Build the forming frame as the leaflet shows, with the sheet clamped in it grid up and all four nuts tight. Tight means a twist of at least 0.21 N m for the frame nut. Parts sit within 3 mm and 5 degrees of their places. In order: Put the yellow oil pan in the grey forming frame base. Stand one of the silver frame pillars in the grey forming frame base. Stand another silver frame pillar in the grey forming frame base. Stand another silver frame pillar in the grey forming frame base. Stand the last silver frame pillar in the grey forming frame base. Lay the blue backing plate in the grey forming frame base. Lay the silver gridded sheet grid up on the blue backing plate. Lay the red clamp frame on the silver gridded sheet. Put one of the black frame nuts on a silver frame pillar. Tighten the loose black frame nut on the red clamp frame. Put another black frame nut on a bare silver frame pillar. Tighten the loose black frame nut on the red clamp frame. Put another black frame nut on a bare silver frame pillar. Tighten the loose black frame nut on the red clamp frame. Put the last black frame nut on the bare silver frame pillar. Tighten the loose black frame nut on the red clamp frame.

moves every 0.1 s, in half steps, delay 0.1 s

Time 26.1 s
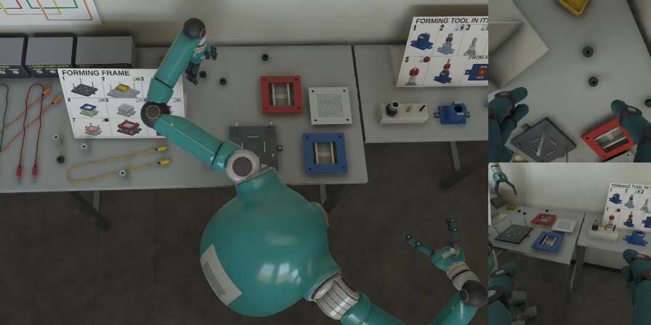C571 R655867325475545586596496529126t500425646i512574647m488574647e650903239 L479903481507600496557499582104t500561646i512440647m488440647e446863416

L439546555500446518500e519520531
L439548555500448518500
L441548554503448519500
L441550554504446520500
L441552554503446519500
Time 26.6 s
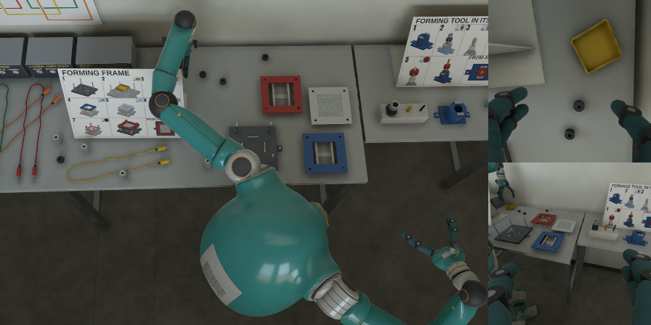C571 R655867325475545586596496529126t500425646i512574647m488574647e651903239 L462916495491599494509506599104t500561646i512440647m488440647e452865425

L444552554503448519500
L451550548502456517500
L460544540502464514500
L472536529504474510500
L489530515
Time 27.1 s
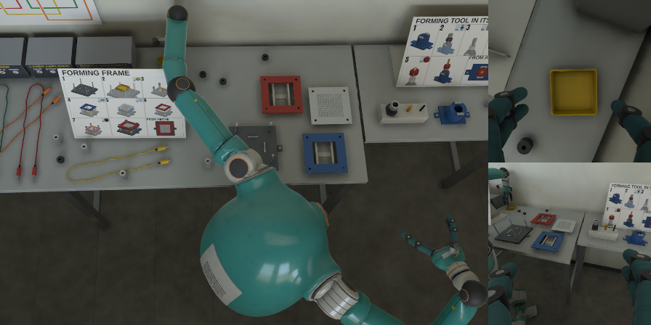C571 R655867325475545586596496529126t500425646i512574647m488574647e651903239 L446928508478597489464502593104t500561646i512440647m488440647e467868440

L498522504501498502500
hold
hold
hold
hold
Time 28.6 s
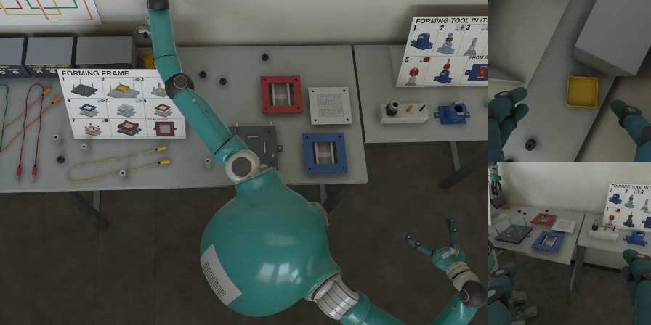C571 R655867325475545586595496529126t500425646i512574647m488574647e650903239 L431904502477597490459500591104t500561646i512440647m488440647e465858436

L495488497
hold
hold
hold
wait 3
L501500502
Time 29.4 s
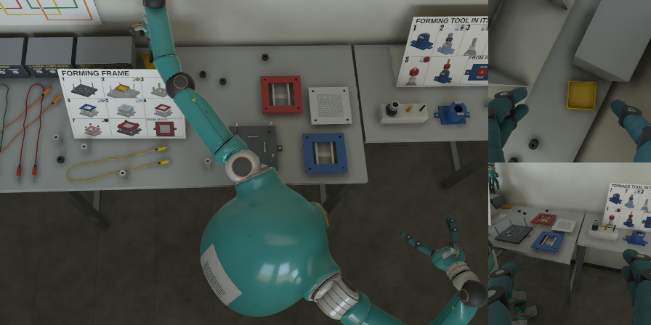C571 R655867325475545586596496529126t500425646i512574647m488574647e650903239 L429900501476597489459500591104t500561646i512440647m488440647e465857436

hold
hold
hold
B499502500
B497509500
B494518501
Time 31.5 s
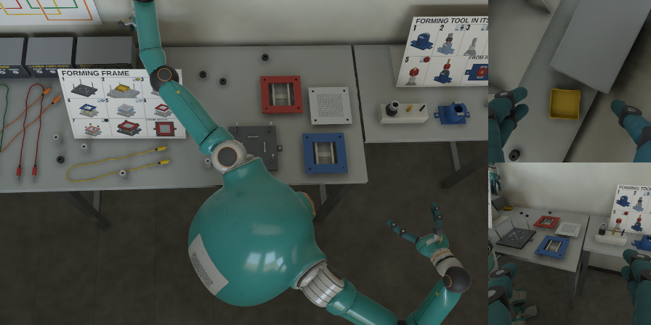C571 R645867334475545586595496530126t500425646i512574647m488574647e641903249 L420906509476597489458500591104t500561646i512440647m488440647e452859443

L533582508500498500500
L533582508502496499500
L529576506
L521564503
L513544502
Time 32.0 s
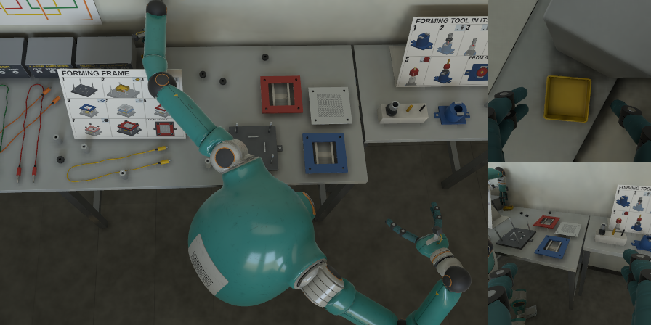C571 R645867335475545586595496530126t500425646i512574647m488574647e641903249 L428927511476597489456499590104t500561646i512440647m488440647e449868442

L504528502
L500516500
L497510500
hold
hold
L496516498
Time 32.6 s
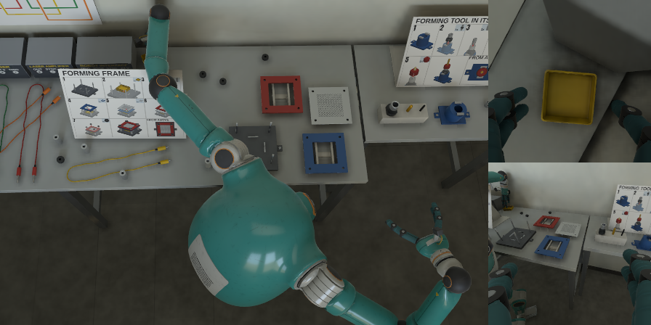C571 R645867334475545586595496530126t500425646i512574647m488574647e640903249 L429932511476597490456499590104t500561646i512440647m488440647e450871443

L496528498499502498500
R498500504 L500502503500500500500
hold
L500500503500500500500
hold
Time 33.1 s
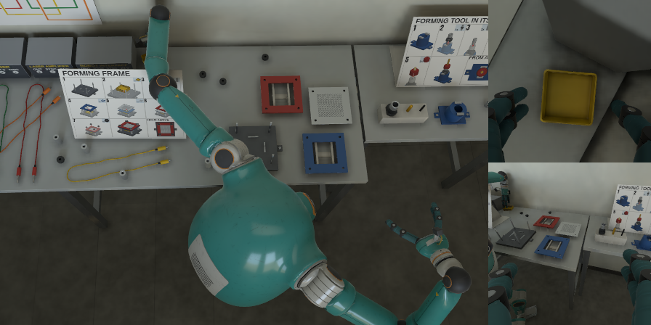C571 R645867334475545586595496530126t500425646i512574647m488574647e640903249 L429932511476597490456498590104t500561646i512440647m488440647e450872443

L498504501
L500502503
Le503492503
hold
Le503480500
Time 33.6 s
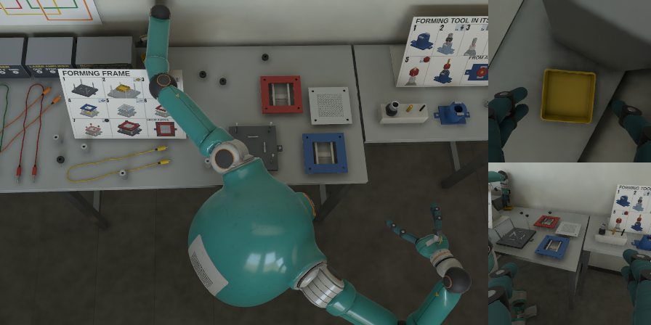C571 R645867334475545586595496530126t500425646i512574647m488574647e640903248 L429932512476597490456498590104t500561646i512440647m488440647e450870443

hold
hold
hold
hold
L500502500
L497508497498504501500
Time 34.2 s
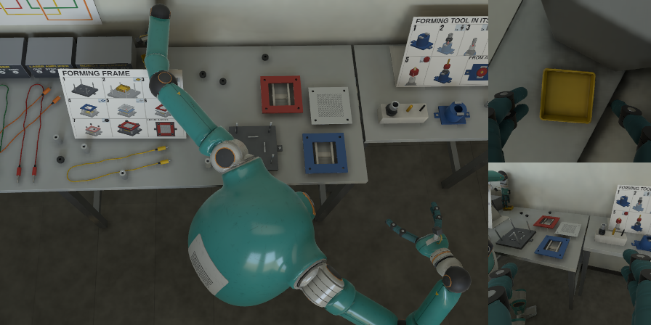C571 R645867334475545586595496530126t500425646i512574647m488574647e641903249 L429932512476597490456498590104t500561646i512440647m488440647e450868443

L495516491497508500500
L496526493
L497532497500502500500
L499534498
L499532498
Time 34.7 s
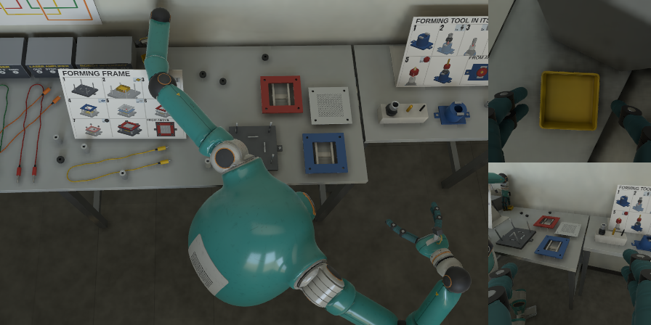C571 R645867334475545586595496530126t500425646i512574647m488574647e640903249 L429936511475596490460499592104t500561646i512440647m488440647e450870443

L497500503500500500500
hold
hold
hold
hold
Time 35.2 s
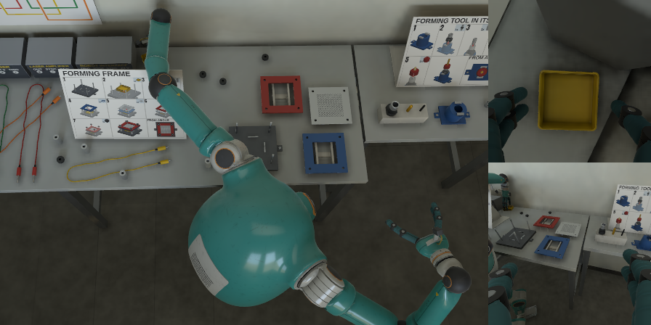C571 R645867334475545586595496530126t500425646i512574647m488574647e640903249 L429936511475596491460498592104t500561646i512440647m488440647e450870443

L500502503
Le504488502
L500504503e507480505
Le505484503
hold
hold
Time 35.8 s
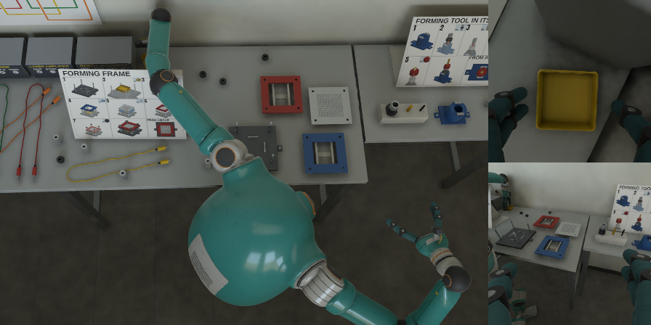C571 R645867335475545586595496530126t500425646i512574647m488574647e640903249 L429937512475596491460499592104t500561646i512440647m488440647e451867444

hold
hold
L499510498
R500500500 L499516496
L499518496499500498500
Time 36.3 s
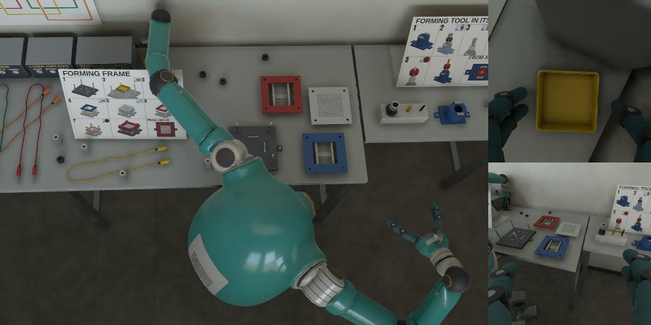C571 R645867335475545586595496530126t500425646i512574647m488574647e640903249 L429938511475596491460499592104t500561646i512440647m488440647e451867444

L500516497
L499512498
hold
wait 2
Lt500492500i500508500m500508500
Lt500488500i500511500m500511500
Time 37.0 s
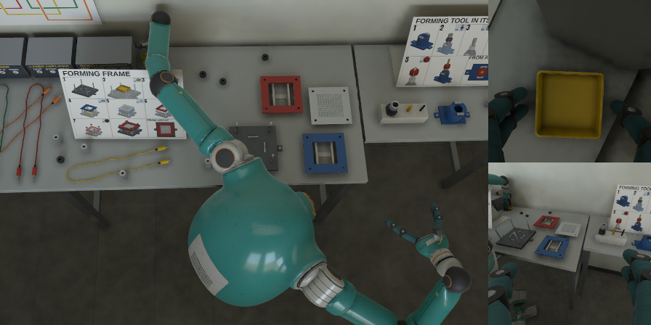C571 R645867334475545586595496530126t500425646i512574647m488574647e640903249 L429940511476597491460499592104t500561646i512440647m488440647e451869444

L500506500i500511500m500511500
Lt500493500i500511500m500512500
Lt500496500i500512500m500512500
Lt500496500i500510500m500510500
Lt500503500i500501500m500501500
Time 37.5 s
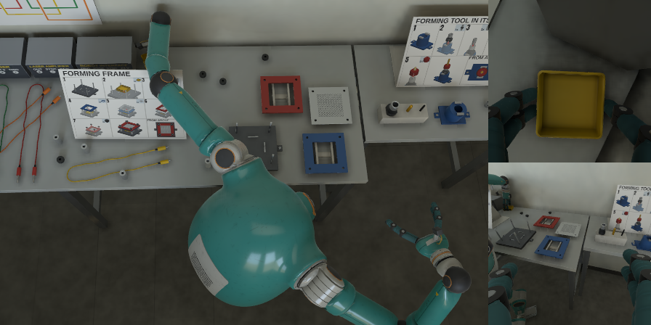C571 R645867334475545586595496530126t500425646i512574647m488574647e640903249 L429940511476597491460499592077t500549646i512455647m488455647e451869444

Lt500494501i500503500m500503500
Lt500486500i500508499m500508499
Lt500484499i500510499m500510499
Lt500481498i500515498m500515498
hold
Lm500516498
hold
Lm500515499
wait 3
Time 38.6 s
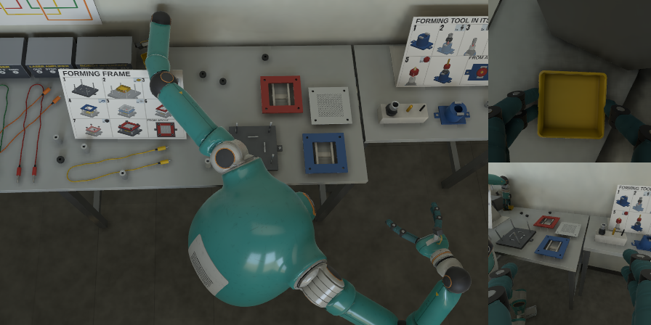C571 R645867334475545586595496530126t500425646i512574647m488574647e640903249 L429940511476597491460499592075t500549646i512457646m488457647e451869444

L498484501
L504464499497502500500
L526452491499512498500e480478480
L552452481499524496500e466490464
L571460472500530494500e462510462
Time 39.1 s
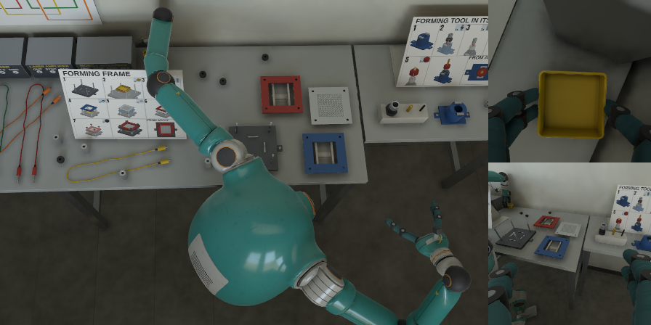C571 R645867335475545586595496530126t500425646i512574647m488574647e641903249 L433933510476597491466500594074t500549646i512457646m488457647e449865442

L586472471500534494500e467518465
L591478471499536496500e479510476
L590478470498538494500
L592480468498538494500
L593480467499538496500
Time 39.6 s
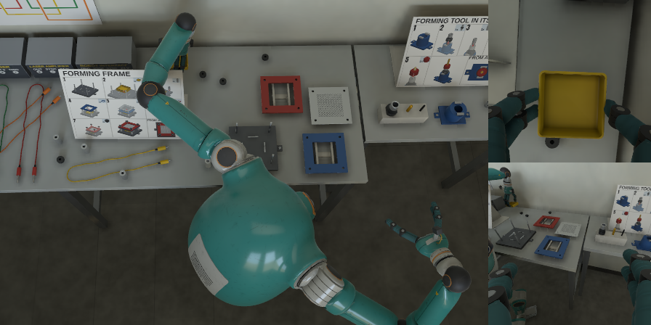C571 R645867335475545586595496530126t500425646i512574647m488574647e641903249 L457925502479598498499502600074t500549646i512457646m488457647e441867433

L592480468499538496500
L590480470499538496500
L591480471499538496500
L593480470500536497500
L593480470502536496500
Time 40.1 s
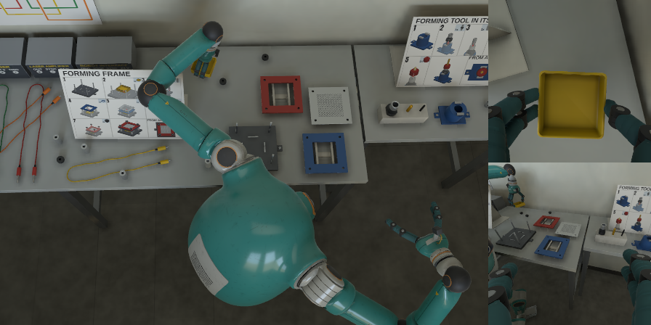C571 R645867335475545586595496530126t500425646i512574647m488574647e641903249 L483920494483598505535501594074t500549646i512457646m488457647e442866434

L590480470502538496500
L590480470500538497500
L590480470500538497500
L591480471502538499500
L591480471502536499500
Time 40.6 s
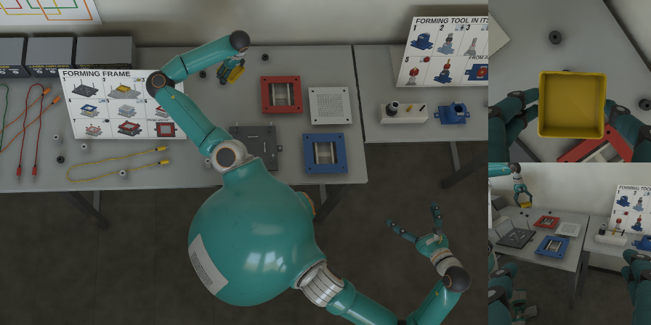C571 R645867335475545586595496530126t500425646i512574647m488574647e641903249 L508914485488599512566499575074t500549646i512457646m488457647e448864441

L592480468502536499500
L590480470503538500500e553468534
L584482472503536500500
L577484476503532500500
L555488481502522499500
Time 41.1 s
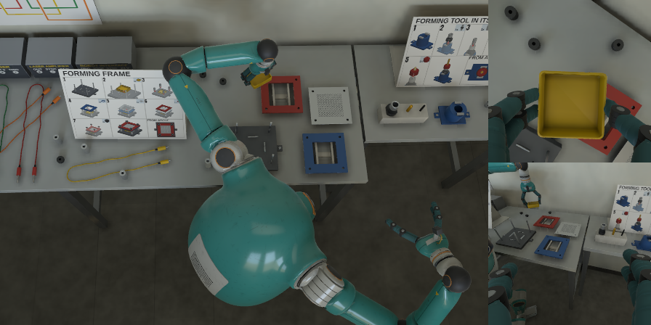C571 R645867335475545586595496530126t500425646i512574647m488574647e641903249 L533909477493598518588498548074t500549646i512457646m488457647e462857450

L535492488502514499500
L515496495
L504498499500502500500
hold
hold
hold
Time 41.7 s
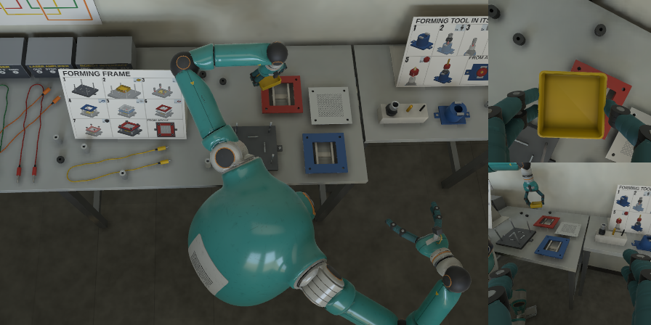C571 R645867335475545586595496530126t500425646i512574647m488574647e641903249 L540907475495598519592497540074t500549646i512457646m488457647e468854453

hold
L497500500
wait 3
B497499500
B489496500
B477491500
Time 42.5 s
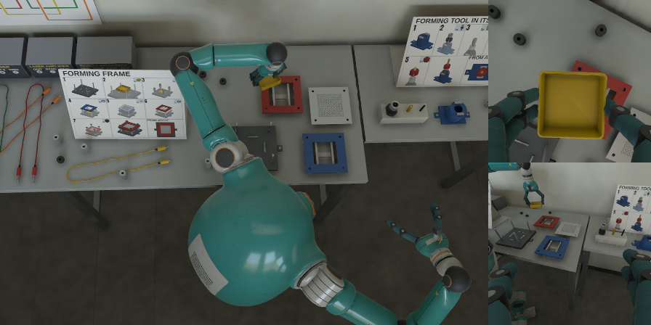C571 R645867335475545586595496530126t500425646i512574647m488574647e640903248 L539907475495598519592497540074t500549646i512457646m488457647e468854453

B465486500
B454482501
B447480501
B443479501
L499500498 B443478501
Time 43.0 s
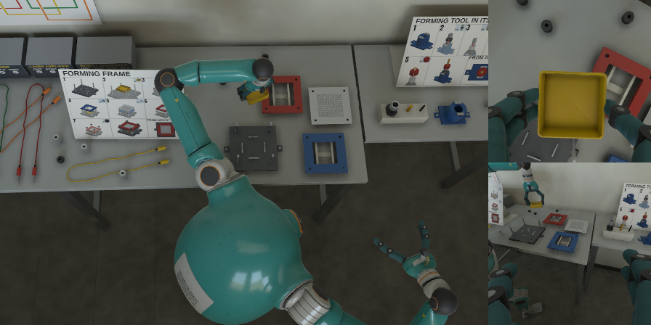C571 R631867317474545586595496530126t500425646i512574647m488574647e627903231 L526907458495598519592497540074t500549646i512457646m488457647e454854436

B444478501
B447480500
B454482500
B463486500
B473490501
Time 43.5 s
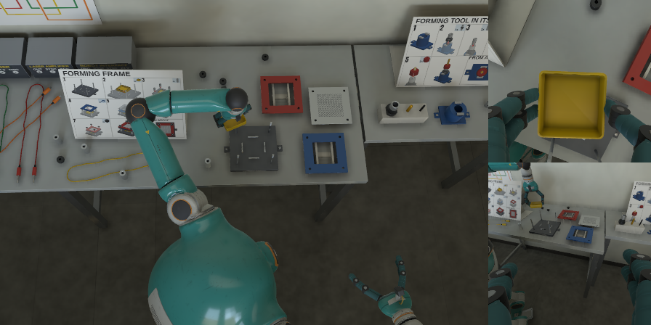C571 R611867292474545586595496530126t500425646i512574647m488574647e608903206 L506907432495598519592497540074t500549646i512457646m488457647e435854410

B485494500
hold
hold
hold
hold
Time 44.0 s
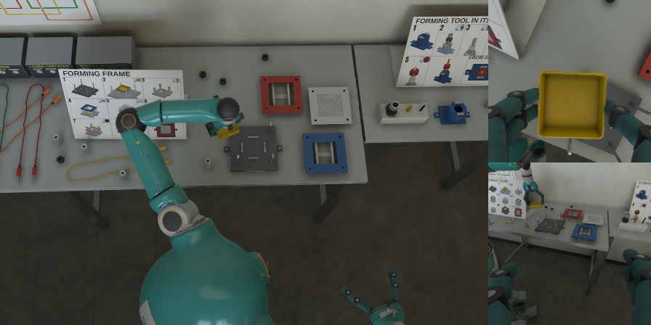C571 R607867286474545586595496530126t500425646i512574647m488574647e603903200 L501907426495598519592497540074t500549646i512457646m488457647e430854404

hold
hold
hold
hold
hold
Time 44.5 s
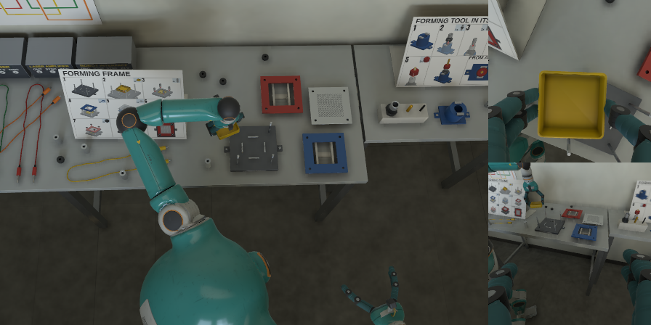C571 R607867286474545586595496531126t500425646i512574647m488574647e603903200 L501907426495598519592497540074t500549646i512457646m488457647e430854404

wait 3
L502502499
L503502497500502500500
L504502499e504508505
L504502499e504510505
L506504498500502500500e505504503
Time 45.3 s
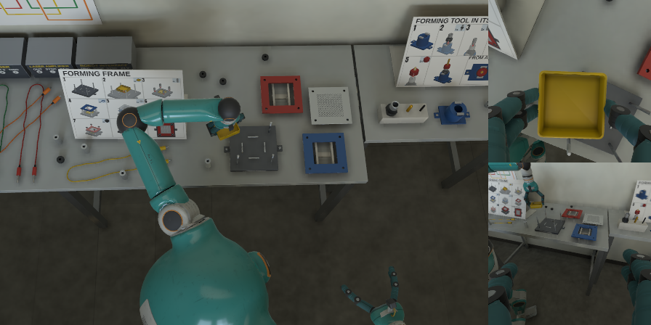C571 R607867286474545586595496531126t500425646i512574647m488574647e603903200 L502908426495598519592497539074t500549646i512457646m488457647e430855404

L507506496501504502500e507504505
L509502498e505508506
L510502496500504500500e508506506
L512506495500504500500e509510508
L512506495501504502500e514512509
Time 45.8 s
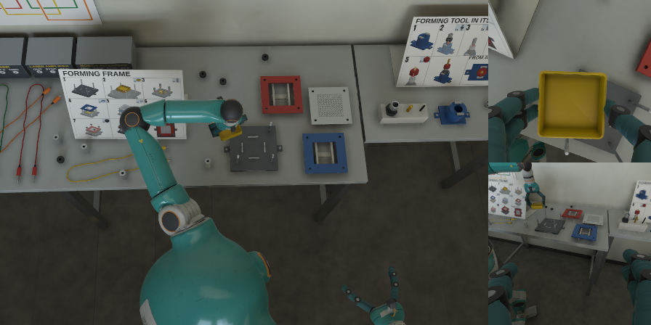C571 R607867286474545586595496531126t500425646i512574647m488574647e603903200 L504909425495598520593497537074t500549646i512457646m488457647e432856406

L513504494501506502500e512508508
L516504494500506500500e512506508
L516504494500506500500e512506508
L517502496500506500500e515502508
L519502494501508502500e518500508
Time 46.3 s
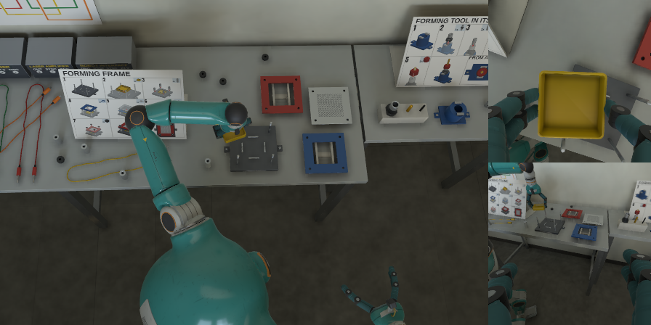C571 R607867286474545586595496531126t500425646i512574647m488574647e603903200 L508910424495598521595498532074t500549646i512457646m488457647e436858408

L520500493501508502500e518498508
L520502493500508500500e517498507
L520498493502508499500e515494505
L518498493500506500500e518492506
L517496496500506500500e515492505
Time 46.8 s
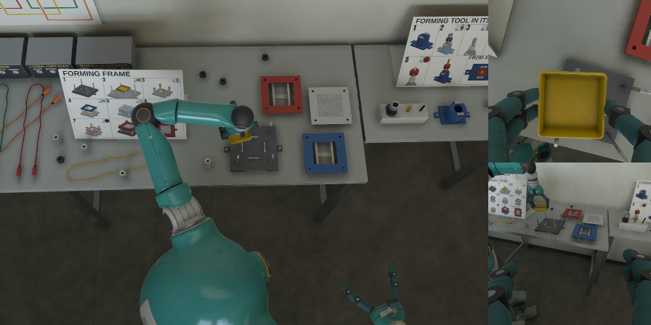C571 R607867286474545586595496531126t500425646i512574647m488574647e603903200 L513910422496597522597498526074t500549646i512457646m488457647e440857410

L516498497501506502500e515494505
L515498495501506502500e514500507
L513496494500506500500e514516509
L516494494502506499500e516528512
L519494494500508500500e524536516
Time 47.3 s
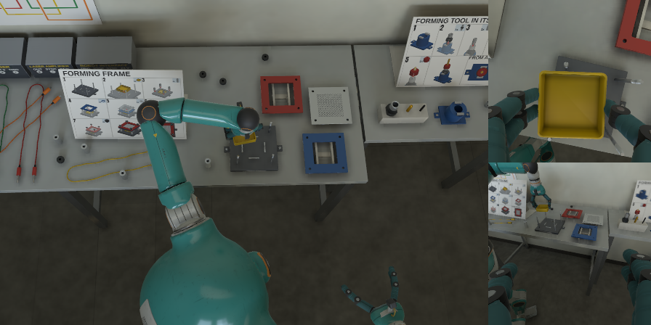C571 R607867286474545586595496531126t500425646i512574647m488574647e603903200 L517909421496597523598499521074t500549646i512457646m488457647e444857411

L523488493501510502500e530530516
L525486492503510500500e529514512
L523488493503508500500e525498507
L519486494501508502500e517486504
L516486494500508500500e514482501
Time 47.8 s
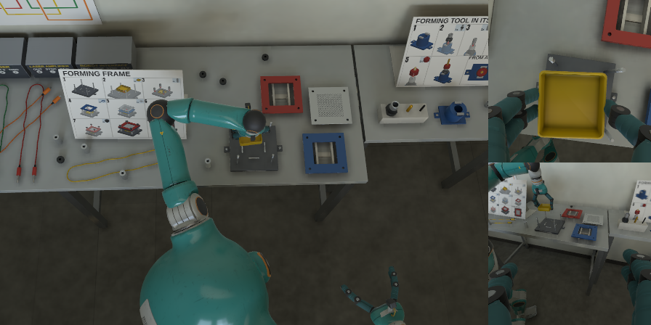C571 R607867286474545586595496531126t500425646i512574647m488574647e603903200 L523906419498597525599499513074t500549646i512457646m488457647e451863415

L515484495500508500500e511484501
L513486497500506500500e513482499
L510488496500504500500e510484499
L509488498503504500500e504484499
L509488498503504500500e510486499
